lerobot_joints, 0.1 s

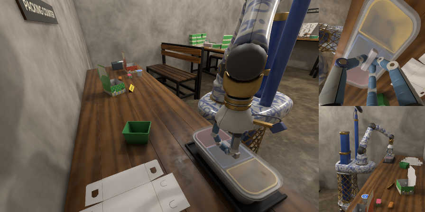R joints -64 26 -24 100 14 58 34, 378 327 90, -3 1 -100, 100 -1 -3, 8, tips 0 -21 146, 5 5 146, -6 5 144. Torso joints 441. Base. Camera 663 534 422, -31 -81 -50, -92 39 -6
{"j1.pos": -63.7, "j2.pos": 25.9, "j3.pos": -24.3, "j4.pos": 100.1, "j5.pos": 14.4, "j6.pos": 57.6, "j7.pos": 34.4, "grip.pos": 5, "thumb_x.pos": 0.0, "thumb_y.pos": -20.8, "thumb_z.pos": 146.2, "index_x.pos": 4.6, "index_y.pos": 5.0, "index_z.pos": 145.7, "middle_x.pos": -6.1, "middle_y.pos": 5.3, "middle_z.pos": 143.6, "t1.pos": 441.0, "forward.pos": 0.0, "left.pos": 0.0, "turn_left.pos": 0.0}

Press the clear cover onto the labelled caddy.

{"j1.pos": -63.1, "j2.pos": 27.0, "j3.pos": -23.8, "j4.pos": 100.6, "j5.pos": 15.0, "j6.pos": 56.1, "j7.pos": 33.8, "grip.pos": 7, "thumb_x.pos": 0.0, "thumb_y.pos": 3.1, "thumb_z.pos": 133.3, "index_x.pos": -14.5, "index_y.pos": -13.9, "index_z.pos": 127.7, "middle_x.pos": 13.6, "middle_y.pos": -7.9, "middle_z.pos": 127.4, "t1.pos": 440.9, "forward.pos": 0.0, "left.pos": 0.0, "turn_left.pos": 0.0}
